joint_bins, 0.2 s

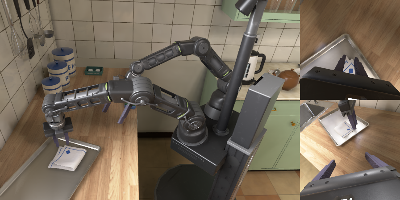R joints -55 53 3 74 12 38 -40, 374 407 101, 2 62 -79, 100 -3 -1, 110. L joints 54 30 7 60 -5 71 -73, 449 646 34, 19 -9 -98, -41 -91 1, 31. Torso joints 526. Camera -315 967 824, 52 -63 -58, -75 -66 5

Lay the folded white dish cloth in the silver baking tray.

128 128 128 128 128 128 128 255 129 133 132 120 126 137 104 73 128
